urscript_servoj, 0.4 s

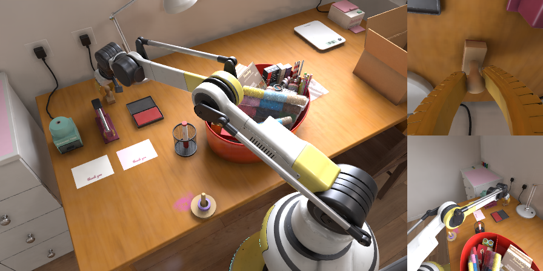R joints 22 73 103 -3 62 7, 876 -352 801, 41 -22 -88, 47 88 0, 22. Torso joints 6. Camera 244 378 1617, 18 -59 -78, -96 -29 0
servoj([0.3801, 1.2825, 1.8042, -0.0575, 1.0848, 0.1232])
rq_move(205)
set_torso([0.006])

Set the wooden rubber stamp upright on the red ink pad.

servoj([0.3804, 1.2375, 1.7488, -0.0573, 1.0843, 0.1229])
rq_move(217)
